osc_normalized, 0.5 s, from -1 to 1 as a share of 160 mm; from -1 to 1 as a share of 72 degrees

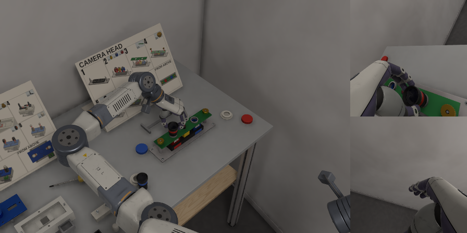R 519 43 275, 0 0 -100, 100 0 0, 96, tips 15 -12 123, 21 106 124, 4 106 125, -13 107 122, -28 104 102. L 251 666 115, 0 1 -100, -95 30 0, 33, tips 15 -22 125, 24 -71 126, 6 -70 125, -10 -43 56, -22 -41 51. Base. Camera -17 -206 1097, 21 67 -72, 95 -30 0

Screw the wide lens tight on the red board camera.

[0.000, 0.000, 0.000, 0.000, 0.000, 0.000, -1.00, 0.000, 0.000, 0.000, 0.000, 0.000, 0.000, 0.000, 0.000, 0.000, 0.000, 0.000, 0.000, 0.000, 0.000, 0.000, 0.002, 0.002, 0.000, -0.003, -0.001, -0.187, 0.62, 0.000, 0.000, 0.000, 0.000, 0.000, 0.000, 0.000, 0.000, 0.000, 0.000, 0.000, 0.000, 0.000, 0.000, 0.000, 0.000, 0.000, 0.000]
